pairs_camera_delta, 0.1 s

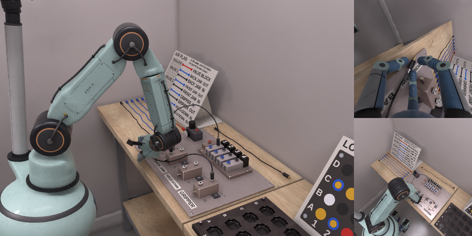R -138 134 1408, -42 26 87, 48 -75 46, 27, tips 0 -20 147, 17 10 146, -22 13 145. Camera 755, -2 -90 -44

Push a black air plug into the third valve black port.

position x=+1 y=+1 z=+1 rotation rx=+0.0 ry=-0.4 rz=-0.2 grip=-7 thumb thumb_x=+0 thumb_y=+4 thumb_z=-1 index index_x=-4 index_y=-2 index_z=-1 middle middle_x=+5 middle_y=-3 middle_z=+0
